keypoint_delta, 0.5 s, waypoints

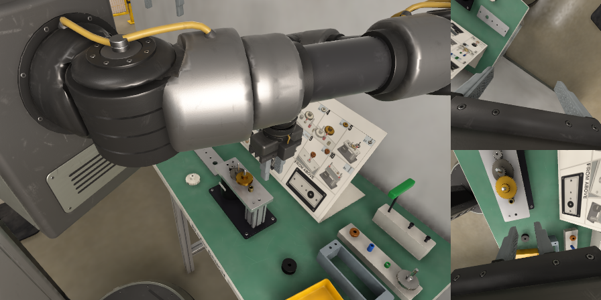R 109 531 498, 0 100 0, 84 0 54, 30. L -178 298 928, 0 100 0, -83 0 55, 110. Base. Camera 1554, 0 68 73, 100 0 0

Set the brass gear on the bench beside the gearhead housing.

R441515544499500499499500499 L500500500 B500500500
